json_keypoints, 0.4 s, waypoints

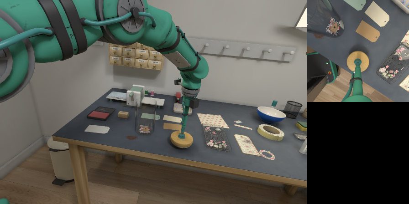R 222 -684 42, 0 0 -100, 0 -100 0, 0. Camera -168 -208 468, 72 -56 -41, -58 -81 8
{"arm": {"points": [221.7, -683.8, 161.7, 221.8, -673.8, 41.7, 221.8, -693.8, 41.7]}}

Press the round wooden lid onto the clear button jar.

{"arm": {"points": [269.0, -660.5, 309.8, 268.9, -650.1, 189.8, 268.9, -670.1, 189.8]}}
